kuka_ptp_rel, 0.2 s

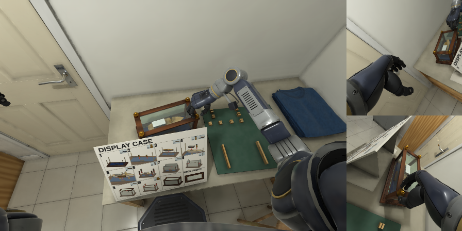R joints 50 46 -65 78 76 -87 -71, 477 -182 986, 0 0 -100, 5 100 0, 25, tips 15 27 124, 23 67 126, 6 67 125, -10 40 66, -21 39 59. L joints 94 67 -45 101 99 -94 -28, 377 412 1259, 18 -11 -98, -85 49 -21, 66, tips 15 -6 125, 21 -87 125, 4 -87 125, -12 -88 122, -27 -89 109. Torso joints 728. Base. Head -9 56. Camera 102 -10 1577, 54 -8 -83, -15 -99 0

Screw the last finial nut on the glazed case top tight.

R: PTP_REL {A1 -8.31, A2 7.22, A3 -1.27, A4 -11.53, A5 7.05, A6 -8.17, A7 -20.00}
R: GRIP(16.5)
R: SET_thumb({thumb_x 0.3, thumb_y 3.3, thumb_z -0.7})
R: SET_index({index_x 0.0, index_y -4.9, index_z 0.0})
R: SET_middle({middle_x 0.0, middle_y -5.0, middle_z 0.0})
L: PTP_REL {A1 0.07, A2 -0.07, A3 -0.01, A4 0.07, A5 0.00, A6 -0.01, A7 -0.03}
